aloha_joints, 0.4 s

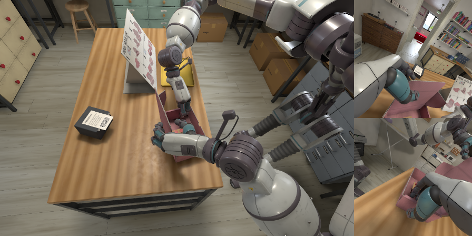R joints 111 65 -106 115 -61 45 118, 560 -186 888, -1 10 -99, -4 99 10, 38, tips 21 29 154, 30 87 155, 6 87 155. L joints 63 40 -33 123 54 -61 81, 681 9 1086, 0 -84 -54, -100 -5 8, 38, tips 21 -29 153, 30 -87 155, 6 -88 154. Torso joints 457. Base. Camera 774 295 1574, -21 -52 -83, -96 29 6
[1.103, 0.690, -0.581, 2.151, 0.950, -1.072, 1.420, 0.32, 0.021, -0.029, 0.153, 0.030, -0.087, 0.155, 0.006, -0.088, 0.154, 1.942, 1.133, -1.850, 2.004, -1.069, 0.786, 2.057, 0.32, 0.021, 0.029, 0.154, 0.030, 0.087, 0.155, 0.006, 0.087, 0.155, 0.457, 0.000, 0.000, 0.000]

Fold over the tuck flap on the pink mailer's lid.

[1.100, 0.688, -0.582, 2.153, 0.943, -1.070, 1.422, 0.32, 0.021, -0.029, 0.153, 0.030, -0.087, 0.155, 0.006, -0.087, 0.154, 1.939, 1.133, -1.851, 2.005, -1.072, 0.782, 2.056, 0.32, 0.022, 0.029, 0.154, 0.030, 0.087, 0.155, 0.006, 0.087, 0.154, 0.457, 0.000, 0.000, 0.000]
